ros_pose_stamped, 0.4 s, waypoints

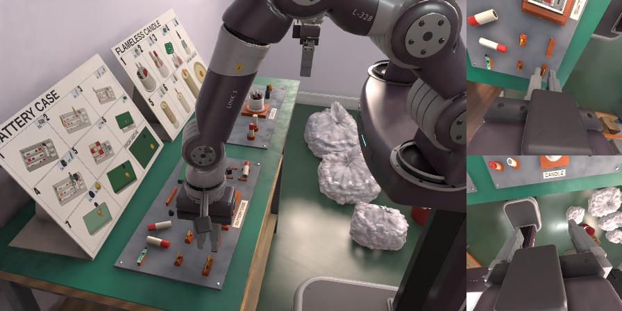R 276 -308 999, 0 0 -100, 0 -100 0, 94. L 429 267 866, 0 -1 -100, -100 -2 0, 16. Camera 295 755 1418, 14 -80 -58, -98 -18 0
right_pose: {position: {x: 0.2756, y: -0.3077, z: 0.9989}, orientation: {x: -1.000, y: 0.000, z: 0.001, w: 0.001}}
right_gripper: {position: 0.0940}
left_pose: {position: {x: 0.4289, y: 0.2673, z: 0.8657}, orientation: {x: 0.713, y: -0.702, z: 0.004, w: 0.004}}
left_gripper: {position: 0.0160}

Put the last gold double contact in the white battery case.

right_pose: {position: {x: 0.2756, y: -0.3076, z: 0.9989}, orientation: {x: -1.000, y: 0.001, z: 0.001, w: 0.001}}
left_pose: {position: {x: 0.4282, y: 0.2838, z: 0.8527}, orientation: {x: 0.684, y: -0.729, z: 0.000, w: 0.002}}
